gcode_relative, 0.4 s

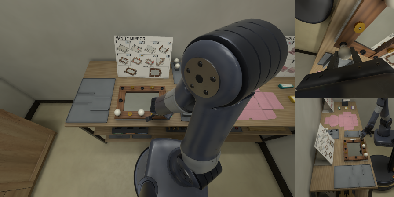R 322 123 883, 36 -19 -91, 49 87 1, 38. Base. Camera 8 168 1515, 52 10 -85, 20 -98 0

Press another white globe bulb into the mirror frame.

G91 G1 X-0.9 Y-0.4 Z-12.1 A0.0 B0.0 C0.0 S0.8
